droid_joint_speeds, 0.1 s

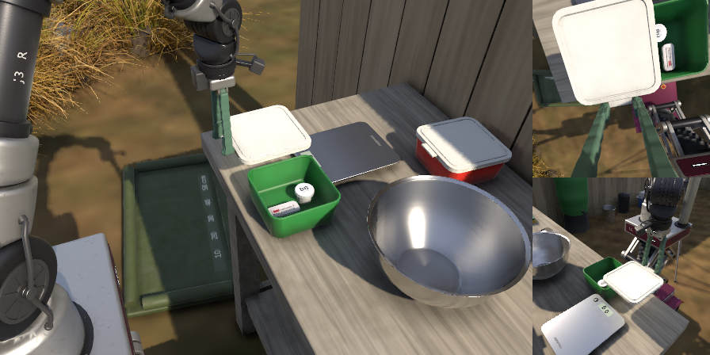R joints -48 29 -13 107 8 44 30, 427 304 122, 0 0 -100, 1 -100 0, 42. Torso joints 230. Camera 217 -412 710, 29 67 -68, 92 -39 0

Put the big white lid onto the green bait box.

[0.31, -0.22, -0.08, 0.38, 0.02, -0.16, -0.44, 0.66, -0.009]
